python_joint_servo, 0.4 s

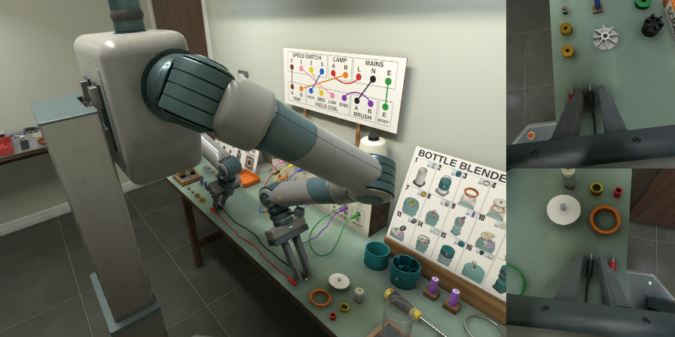R joints 56 20 -119 106 -128 96 14, 353 -193 839, 0 -51 -86, -100 0 0, 27. L joints 41 41 -98 112 34 -101 173, 354 323 840, 0 51 -86, 100 0 0, 27. Torso joints 946. Camera -159 -741 1592, 49 74 -45, 81 -58 -7
right.servo_j([0.985, 0.349, -2.073, 1.853, -2.240, 1.674, 0.240])
right.gripper.move(0.027)
left.servo_j([0.715, 0.717, -1.704, 1.953, 0.601, -1.769, 3.026])
left.gripper.move(0.027)
torso.move(0.946)

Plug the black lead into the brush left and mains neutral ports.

right.servo_j([0.976, 0.324, -2.067, 1.832, -2.237, 1.675, 0.243])
left.servo_j([0.689, 0.691, -1.677, 1.940, 0.587, -1.788, 3.020])
